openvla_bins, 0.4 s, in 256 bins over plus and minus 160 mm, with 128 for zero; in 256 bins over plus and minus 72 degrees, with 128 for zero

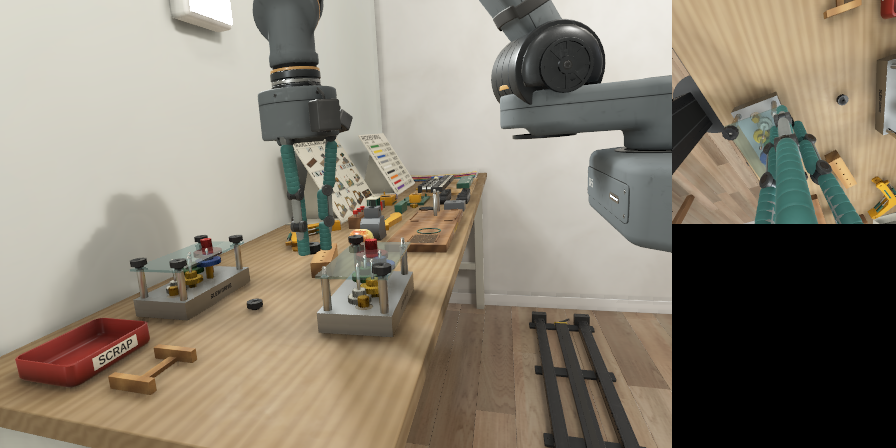R -34 24 603, 8 98 19, -99 9 -6, 24. Base. Camera 1062, -8 -98 -19

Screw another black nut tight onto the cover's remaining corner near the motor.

138 137 126 123 76 118 0 128 128 128
